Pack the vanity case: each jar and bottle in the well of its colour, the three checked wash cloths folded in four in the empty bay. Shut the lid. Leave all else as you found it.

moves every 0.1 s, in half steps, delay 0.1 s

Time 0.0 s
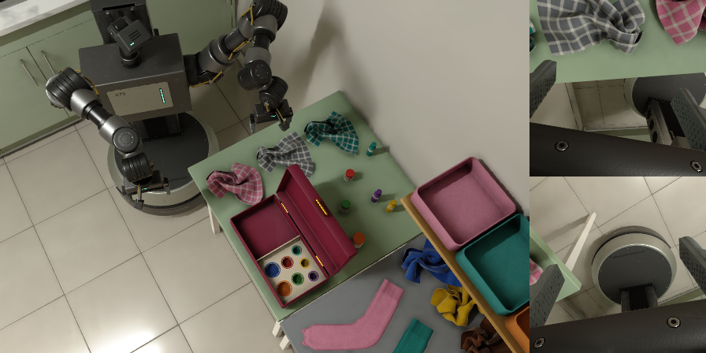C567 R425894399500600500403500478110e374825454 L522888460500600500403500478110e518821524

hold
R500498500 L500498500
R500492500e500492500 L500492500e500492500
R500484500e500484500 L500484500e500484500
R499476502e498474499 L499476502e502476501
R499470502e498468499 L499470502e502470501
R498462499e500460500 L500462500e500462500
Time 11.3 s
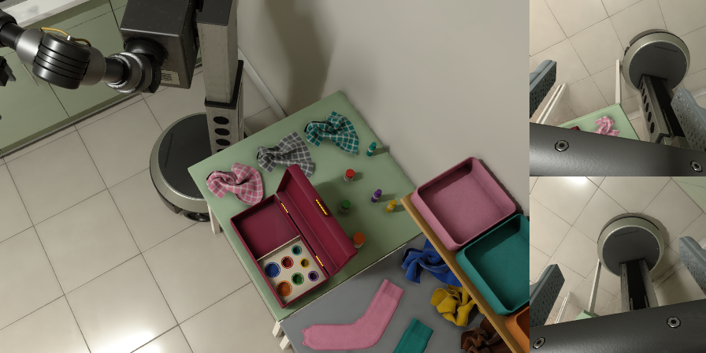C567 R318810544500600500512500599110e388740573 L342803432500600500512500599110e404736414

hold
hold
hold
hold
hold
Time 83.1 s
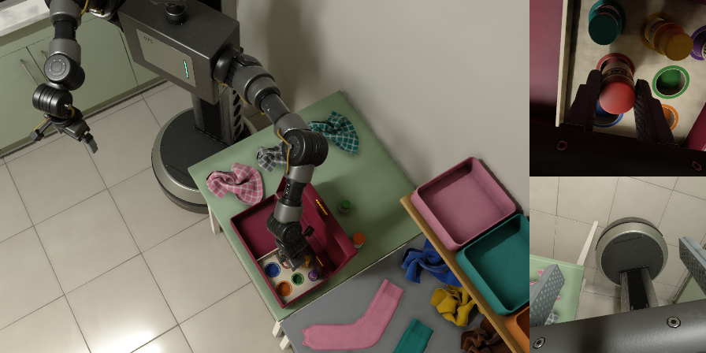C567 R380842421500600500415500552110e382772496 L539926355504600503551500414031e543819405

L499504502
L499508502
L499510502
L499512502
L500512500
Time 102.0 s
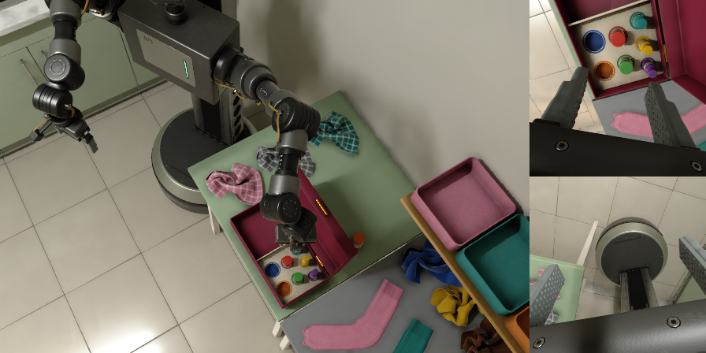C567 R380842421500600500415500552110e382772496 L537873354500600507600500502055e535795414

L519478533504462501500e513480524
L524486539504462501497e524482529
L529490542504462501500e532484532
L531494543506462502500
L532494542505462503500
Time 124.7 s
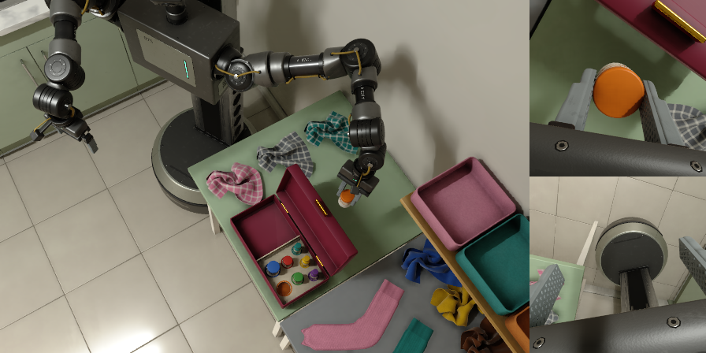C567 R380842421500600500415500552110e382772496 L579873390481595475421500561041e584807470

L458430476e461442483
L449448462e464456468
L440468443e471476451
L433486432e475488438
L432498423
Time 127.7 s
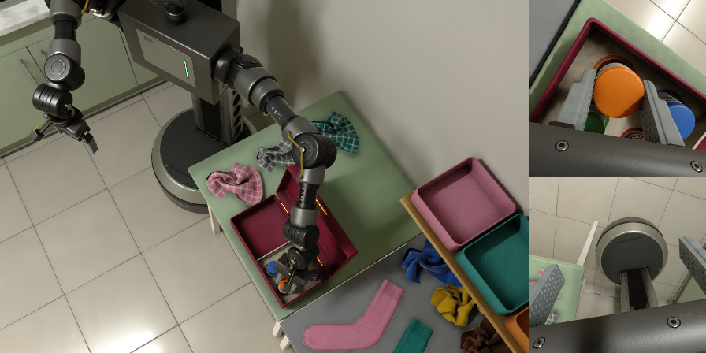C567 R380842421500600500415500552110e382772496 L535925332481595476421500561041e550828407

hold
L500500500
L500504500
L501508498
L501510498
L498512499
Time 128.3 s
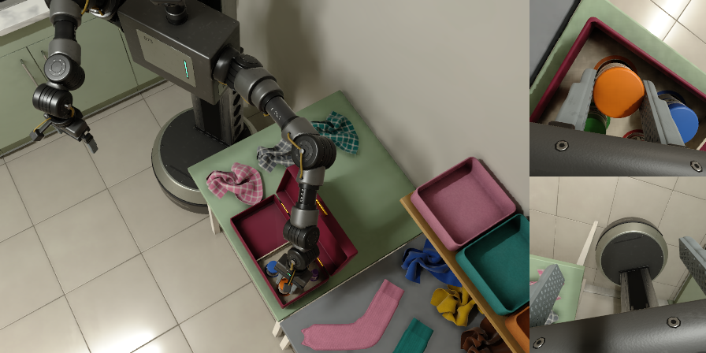C567 R380842421500600500415500552110e382772496 L535926332481595476421500561041e550829407

L498512499
L500512500
L502512501
L501510503
L499506502
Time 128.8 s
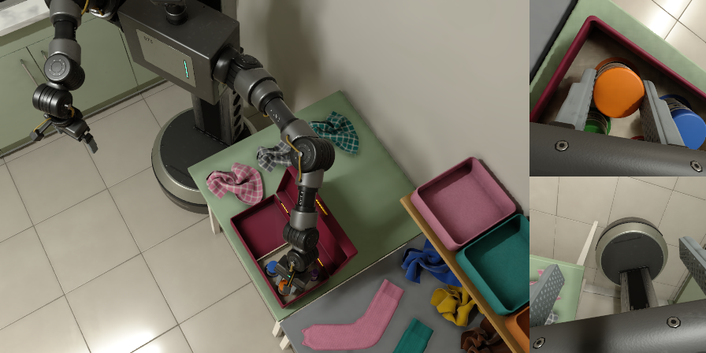C567 R380842421500600500415500552110e382772496 L535929332481595476421500562041e549831406

L500502500
L500500500
hold
hold
L500498500500500500514
L500498500500500500510
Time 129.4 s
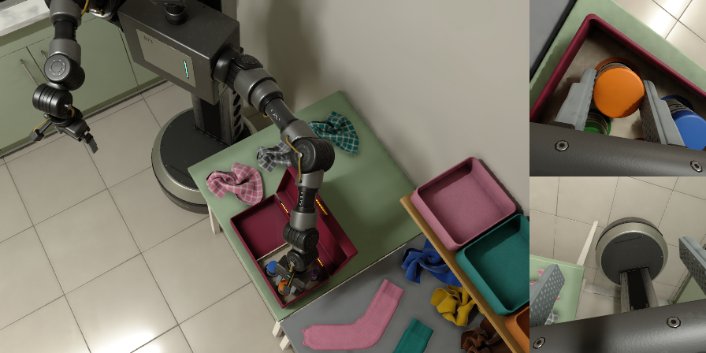C567 R380842421500600500415500552110e382772496 L535930332481595476421500561041e549831406

hold
hold
hold
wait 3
L499494502
L501488503
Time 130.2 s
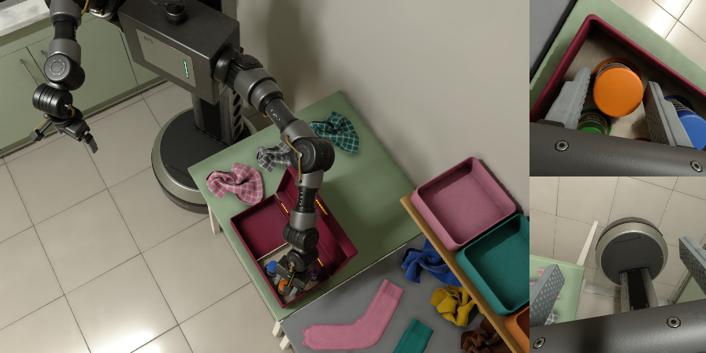C567 R380842421500600500415500552110e382772496 L535930332481595476421500561051e549831406

L502480501
L502472501
L499458504
L499448509
L494440515
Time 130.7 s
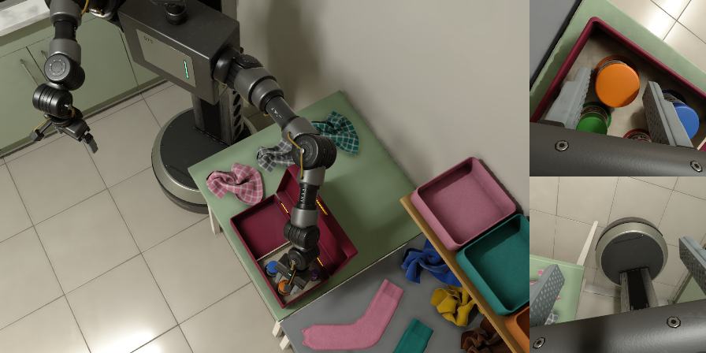C567 R380842421500600500415500552110e382772496 L535924332481595475421500562051e551828408

L488434521503500499500
L479428530504500498500
L475422536505500496500e503442527
L468420543505500496500e502440528
L464422548505500496500e501442530
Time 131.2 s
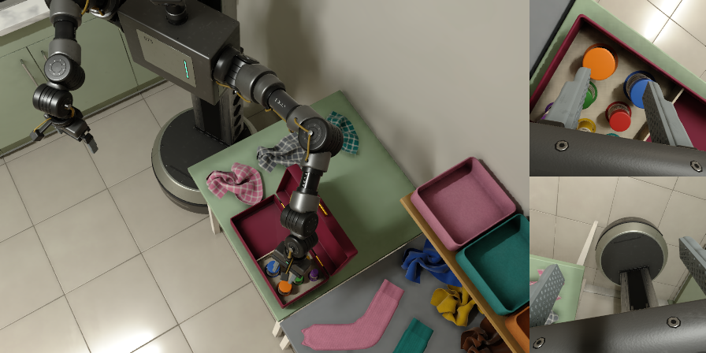C567 R380842421500600500415500552110e382772496 L532907338482596477421500561051e554816414

L458426554505500496500
L453432557506500495500
L443438560508500496500
L437444566508500496500
L434448571508500496500
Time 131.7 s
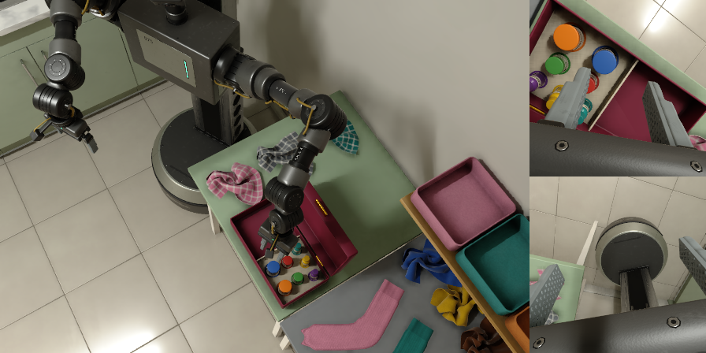C567 R380842421500600500415500552110e382772496 L521888352486597481421501561051e554803422

L433450572509500494500
L431450571509500494500
L432450570509500494500
L431450571509500494500
L430450573508500496500
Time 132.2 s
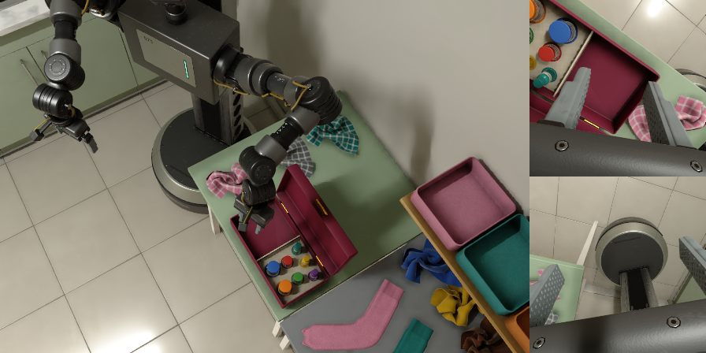C567 R380842421500600500415500552110e382772496 L504875370491599487421501561051e549791427

L430450573508500496500
L431452571509502497500e462462513
L431452571511502495500e465472505
L432452570509500494500e466482496
L432452570508500496500e460478501
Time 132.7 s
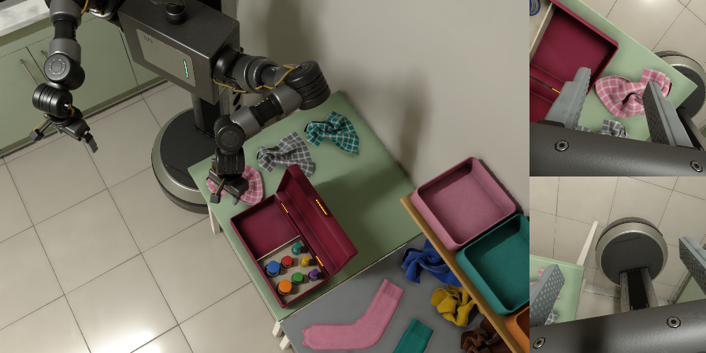C567 R380842421500600500415500552110e382772496 L487863388495600493421500561051e540781431

L434454566508500496500e456470511
L442460559508500496500e459472510
L453468550507500497500e468486497
L467478533506500499500e480496494
L482488519
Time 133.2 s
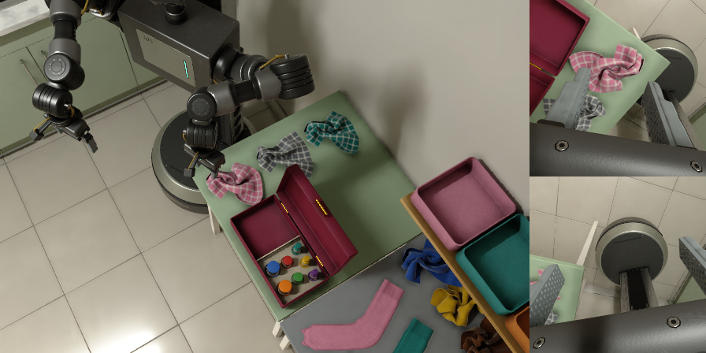C567 R380842421500600500415500552110e382772496 L472852404500600498421501561051e531775433

L492494509503500499500
hold
hold
hold
hold
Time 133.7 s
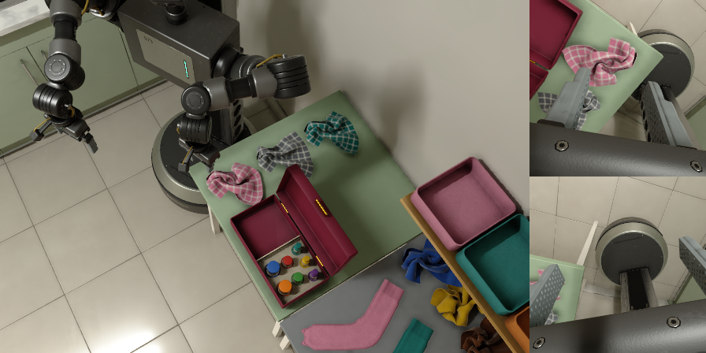C567 R380842421500600500415500552110e382772496 L470850407500600500421500561051e529774433

L500500500
hold
R500494500e498494499 L499494502e500494500
R500484500e498484499 L499482502e500484500
R500470500e500470500 L500470500e500470500
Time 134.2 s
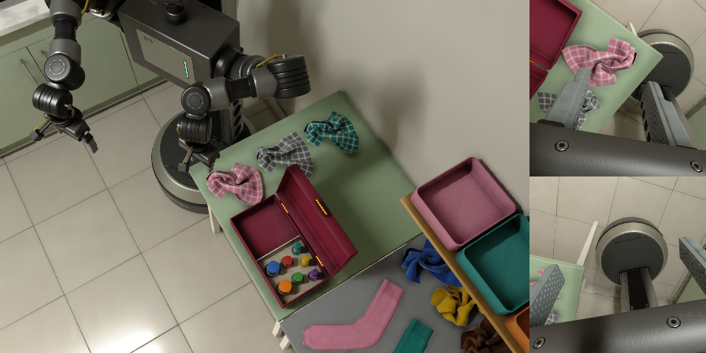C567 R380841421500600500415500552110e382772496 L470850406500600500421500561051e529774433

R499458502e500460500 L500460500e500460500
R501450503e502454501 L499450502e499454502
R502444501e503454502 L499444502e498450506
R500448500e502456501 L500448500e499452504
R500454500e500456500 L500454500e500456500
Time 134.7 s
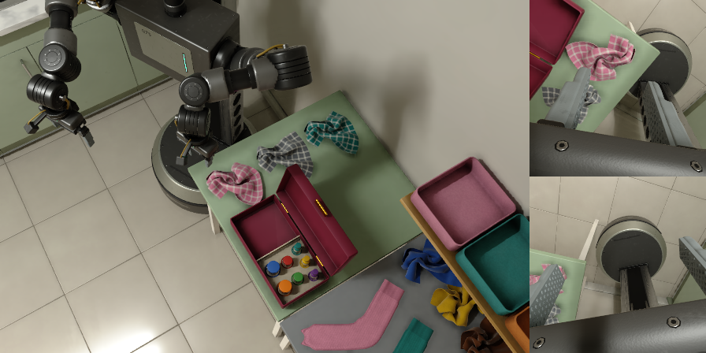C567 R380830421500600500415500552110e382762496 L470839407500600500421500561051e529764433

R500460500e500456500 L500458500e501458498
R498458499e500456500 L500458500e500456500
R500456500e500456500 L500456500e500456500
R499454502e500456500 L499454502e500456500
R499454502e500456500 L499454502e500456500
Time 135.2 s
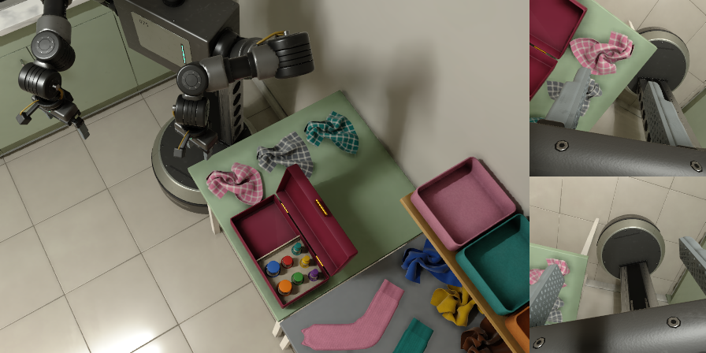C567 R380819421500600500415500552110e382750496 L470827406500600500421500561051e529752433

R500456500e500456500 L502456501e500456500
R500458500e500456500 L500460500e501458498
R500458500e500456500 L500458500e500456500
R500458500e498458499 L500458500e500458500
R500458500e498458499 L500456500e500456500
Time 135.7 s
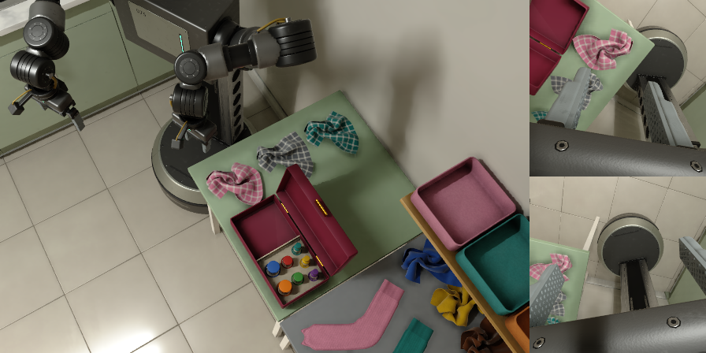C567 R380807421500600500415500552110e382739496 L470816407500600500421500561051e529741433

R499458502e500458500 L500458500e501458498
R499462502e500458500 L500462500e501460498
R500470500e497460498 L500470500e503464492
R500484500e497474498 L500484500e502478494
hold
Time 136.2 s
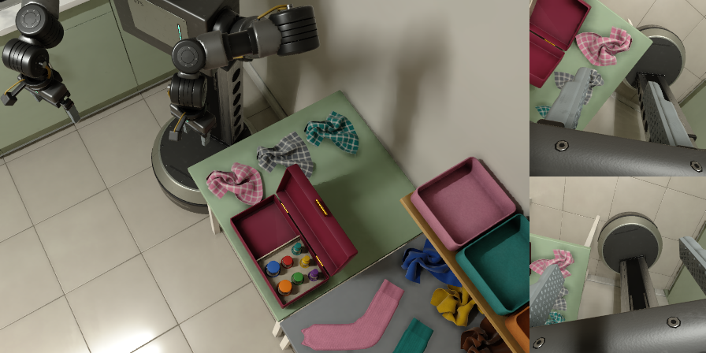C567 R380797421500600500415500552110e382728496 L470805407500600500421500561051e529730433

L500500500
hold
hold
hold
R502500501
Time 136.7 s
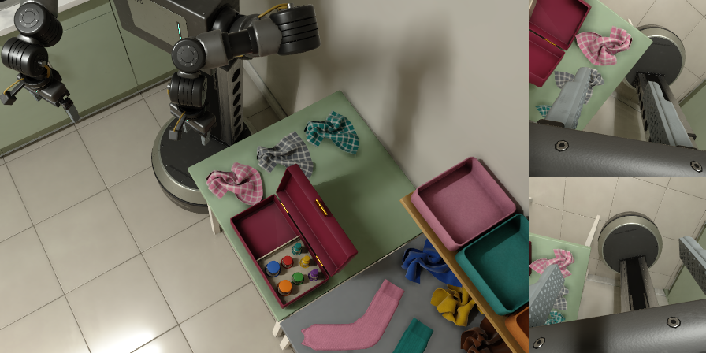C567 R380797421500600500415500552110e382727496 L470805406500600500421500561051e529729432

R503504499501500498500
R507514497501500496500
R511526498501498491500
R517536497502498490500
R522544496503498485500
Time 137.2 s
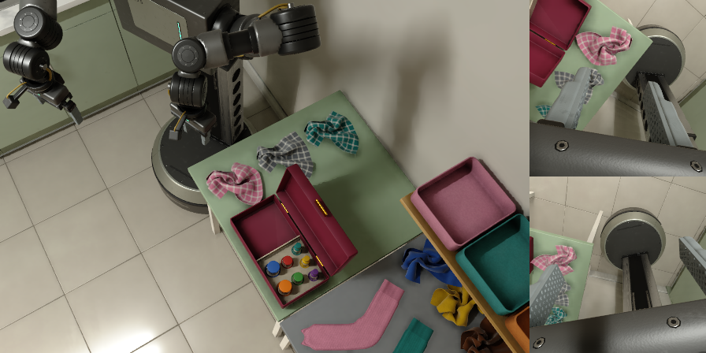C567 R382801420504600501414503551110e380728495 L470805406500600500421500561051e529729432

R528554498504498481500
R537562499504498476500
R543564501504500473500
R551566504503500471500
R557564506503502468500
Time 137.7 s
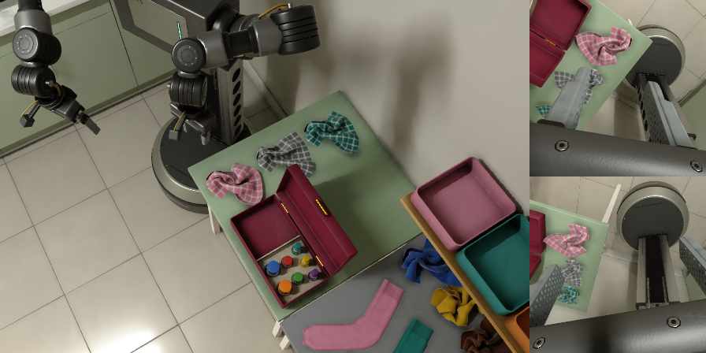C567 R391816420523597504416517551110e369735489 L470805406500600500421500561051e529729432

R566562510506502463500
R571556510506506460500
R574548513504508456500e414584477
R573536514504512452500e409594483
R570522515505516450500e412602490
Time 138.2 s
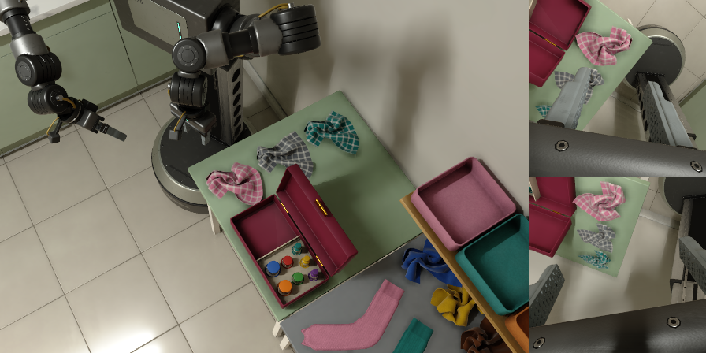C567 R409830422555584506428543555110e350751483 L470805406500600500421500561051e529729432

R566508514507520449500e417608496
R559494509508524447500e416618505
R548482504509526445500e424624511
R541474497509530445500e433630516
R535468488510536446500e445634520
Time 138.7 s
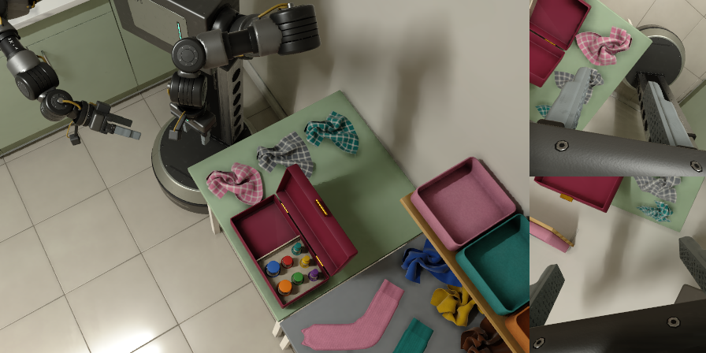C567 R423831424584555498461562568110e330779482 L470805406500600500421500561051e529729432

R533466477512540448500e463634515
R531466466515544447500e483638515
R531466456518548449500e500634510
R525466447522552447500e517634507
R514468441526556445500e531636507
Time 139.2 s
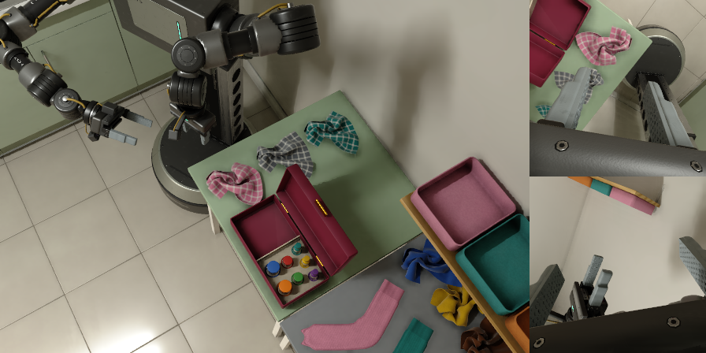C567 R432822416593511464524556579110e322813486 L470805407500600500421500561051e529729432

R496472439533558442500e546638510
R474482443538558441500e555634516
R451496449541558441500e561630525
R427514454546558442500e565622533
R411536463549558439500e569616541
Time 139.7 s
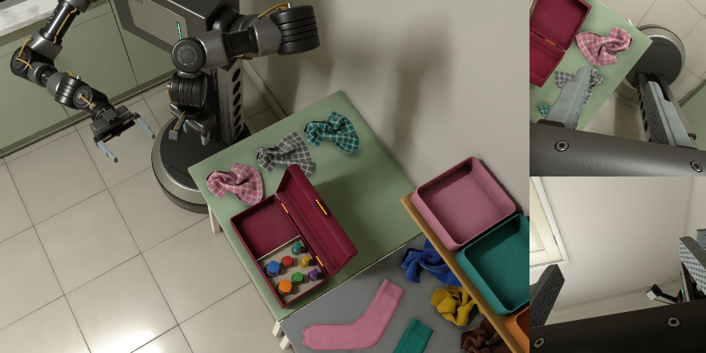C567 R426817402562489422578505562110e333846490 L470805406500600500421500561051e529729432

R401558475551558441500e573610546
R395580490553556442500e574600551
R395596507554554443500e574590554
R400610525556552444500e577580558
R407624540557550447500e577572561
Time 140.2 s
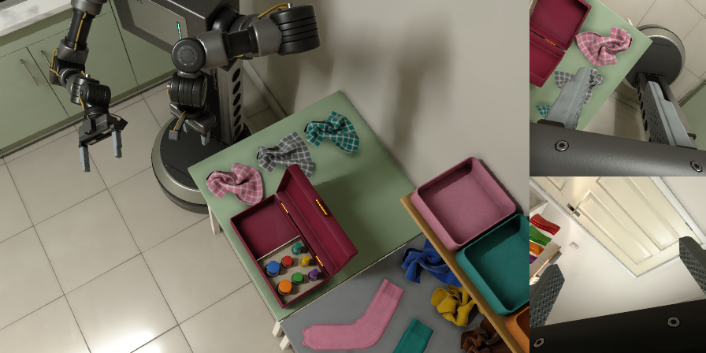C567 R399836399516511402582443507110e350873502 L470805406500600500421500561051e529729432

R418626555554548450500e573562560
R430628569552546453500e569554558
R442624579551542458500
R458614585549536461500e552532551
R469602586546532466500e543524547
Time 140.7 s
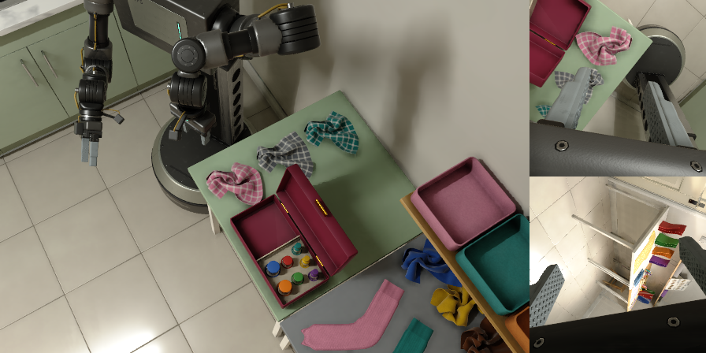C567 R381868415492553416544426449110e370889518 L470805406500600500421500561051e529729432

R479592586542530471500e538520543
R486578580537526475500e534516536
R493564573532522478500e532512532
R499552565528516481500
R501540554522512486500
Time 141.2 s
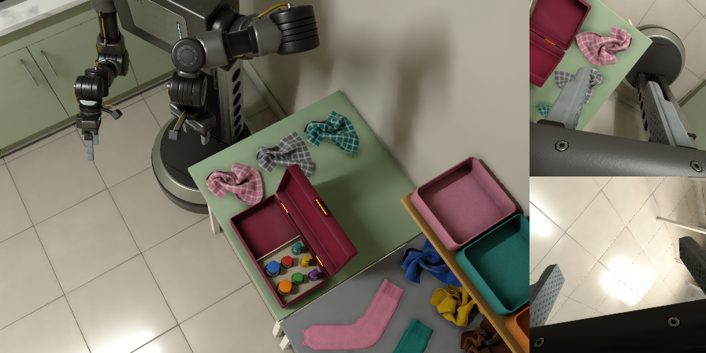C567 R376889437492580440511441420110e381894529 L470805406500600500421500561051e529729432

R503530541517510490500
R501520527512508494500
R501510516508504496500
R501504506
hold
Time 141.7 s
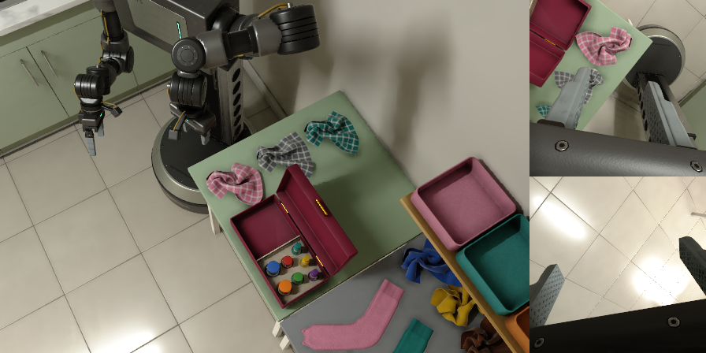C567 R376895445494587450501450413110e385895534 L470805406500600500421500561051e529729432

hold
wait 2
L500498500
L505498496499500502500
L513496492495502504500
L521494488493502507500
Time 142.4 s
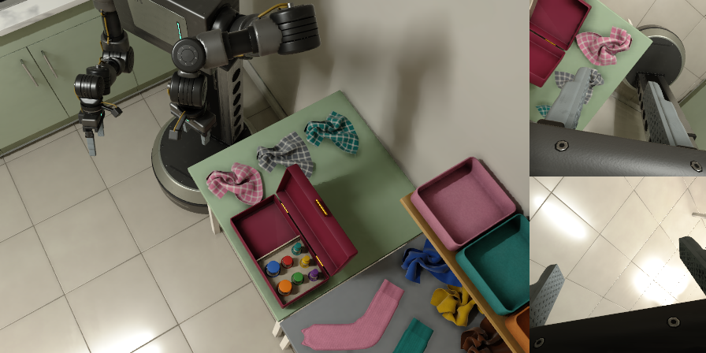C567 R376895445494587450501450413110e385895533 L470805406500600500421500561051e529729433

L529492483490504510500
L536490476488504511500
L543490474485506511500
L548490470481506514500e572526526
L551492469479508517500e580536529
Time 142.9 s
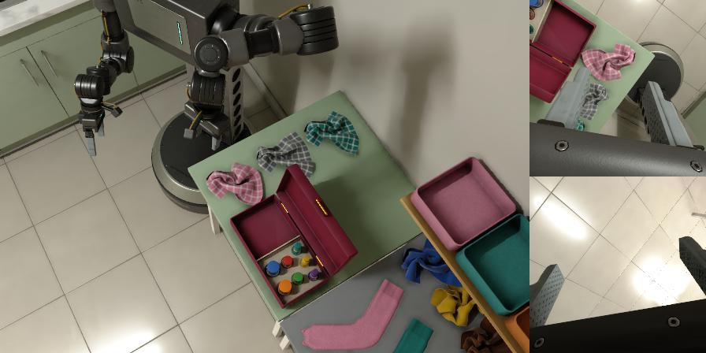C567 R377895445494587450501450413110e385895533 L478803401491599490423499564051e542733435

L553494469476510517500e585550528
L554500467474512516500e587564522
L553506466473514518500e587576519
L546512466471516517500e583588514
L538522463467516516500e576602506
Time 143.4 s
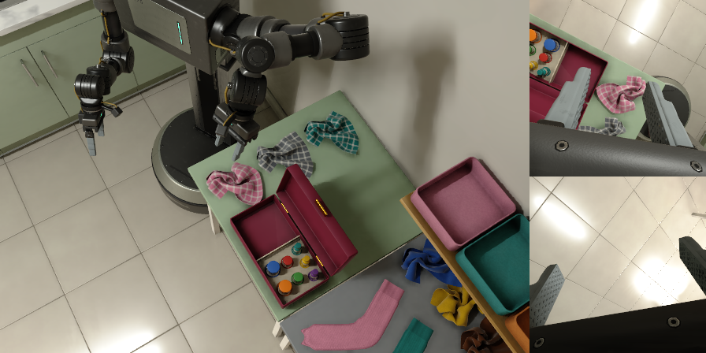C567 R377895445494587450501450413110e385895533 L491802393474592472430502571051e564747442

L527534461466518513500e566614497
L515550454468518512500e552622485
L501572450468518507500e534628472
L488594448472514502500e516626463
L477612452476512496500e498614457
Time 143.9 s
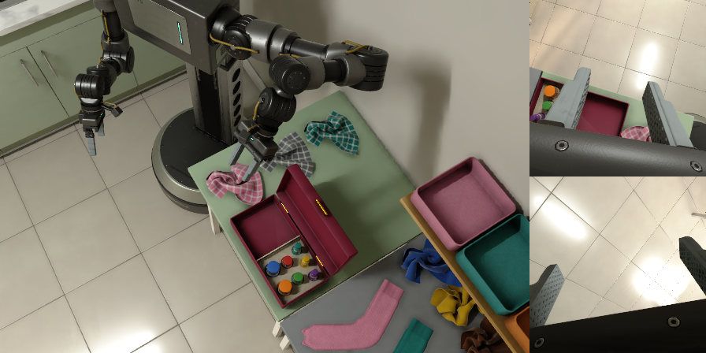C567 R377895445494587450501450413110e385895533 L497811383458579455440513579051e579778439

L471620461481508492500e488600455
L463626472485508487500e479596456
L457626485484510484500e473590455
L451626497485512483500e462588457
L443618509484514481500e455582456
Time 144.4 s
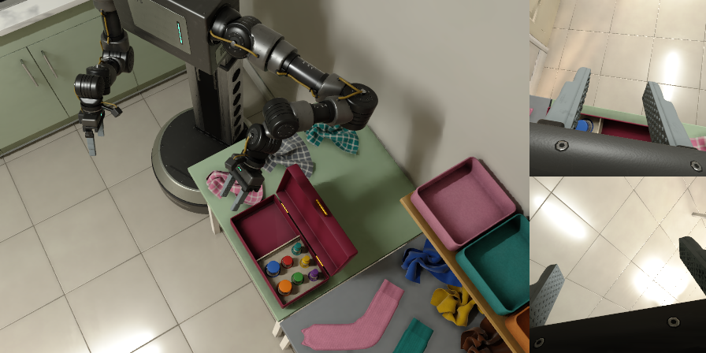C567 R377895445494587450501450413110e385895534 L489844372457572445451533581051e575805428

L437608520483518479500e449574457
L435596528483520479500e445570460
L432588535482522477500e443566460
L433578541480522479500e439560465
L435566545480522479500e437552464
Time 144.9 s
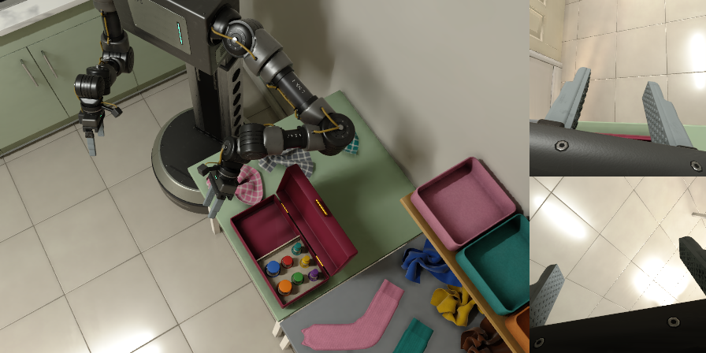C567 R377895445494587450501450413110e385895533 L473871377461570441473552581051e562824417

L440556548479524478500e435546467
L444546549478524480500e436538473
L450536548479522481500e439532472
L455530544481522482500e441528476
L459522542480522484500e446524480
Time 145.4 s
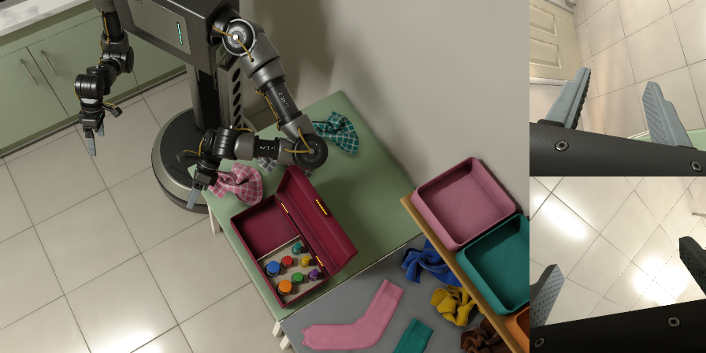C567 R377895445494587450501450413110e385895533 L458884389460566436500570572051e546835409

L467518538481520485500e449520482
L473512532482516487500e454514485
L477510530484516489500e458510488
L482506526485514490500e468508490
L485504521489510492500e474506492
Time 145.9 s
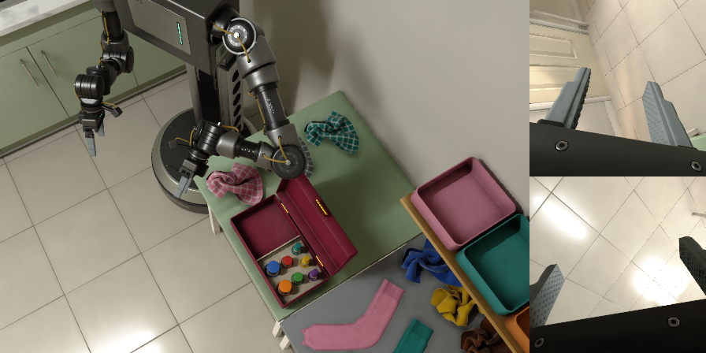C567 R377895445494587450501450413110e385895533 L449889399457560432520579558051e533840405

L490502515492506494500e482504495
L493502510495506497500
L497500505497504498500
hold
hold
